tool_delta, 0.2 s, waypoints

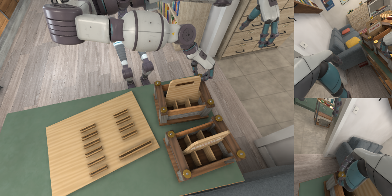R 237 610 484, 2 100 0, 85 -2 -53, 17, tips 23 39 152, 33 78 154, 8 75 153. L 477 477 605, 1 100 0, -34 0 94, 119, tips 21 14 152, 30 -130 154, 6 -130 154. Camera 1523, -6 86 50, 100 7 0

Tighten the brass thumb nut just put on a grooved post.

R501502497499499539485t504526491i498487496m500490496 L499500500
